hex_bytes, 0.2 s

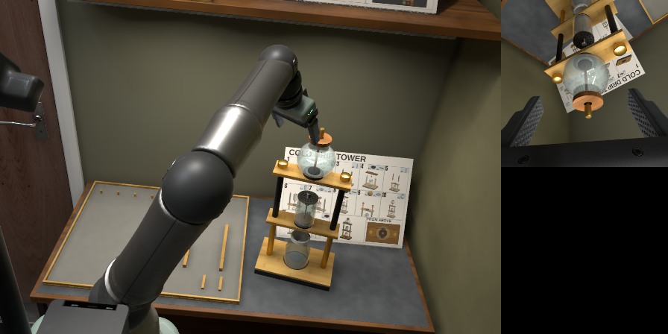R 157 579 956, 32 87 38, -76 0 65, 90. Base. Camera 1910, 5 59 81, 100 -8 0

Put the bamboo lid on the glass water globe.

done
